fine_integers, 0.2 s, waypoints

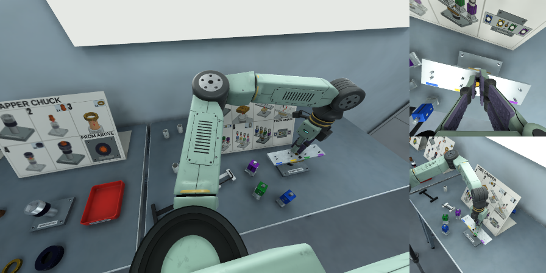R 485 -454 95, 0 0 -100, 25 -97 0, 6. Base. Head -12 48. Camera 233 -16 543, 65 -14 -74, -21 -98 0
48472,-45409,9506,-31148,-3952,-55,639,0,0,0,-2111,8371

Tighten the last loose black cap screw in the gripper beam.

48492,-45395,9555,-31379,1243,-59,601,11,-42,-2,-2241,8300
